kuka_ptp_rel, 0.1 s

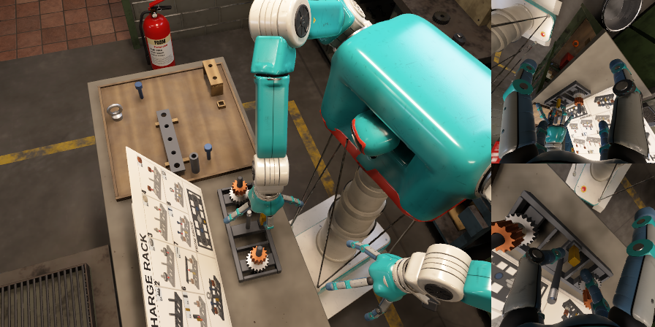R joints 129 16 -131 97 -36 38 169, 408 -31 86, 0 0 -100, 31 95 0, 36, tips 0 -25 123, 96 0 108, 0 25 123, -94 0 111. L joints 123 88 -119 137 -74 44 134, 351 230 189, 18 -36 -92, 33 90 -28, 126, tips 0 73 123, 73 0 123, 0 -73 123, -73 0 123. Torso joints 454. Camera 699 290 1005, -31 -43 -85, -85 53 3

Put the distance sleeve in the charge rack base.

R: PTP_REL {A1 1.24, A2 1.19, A3 0.58, A4 0.44, A5 0.58, A6 1.35, A7 -0.43}
R: GRIP(45.1)
R: SET_thumb({thumb_x 0.0, thumb_y -2.1, thumb_z 0.0})
R: SET_middle({middle_x 0.0, middle_y 2.1, middle_z 0.0})
L: PTP_REL {A1 0.01, A2 -0.07, A3 0.02, A4 -0.01, A5 -0.01, A6 -0.01, A7 0.07}
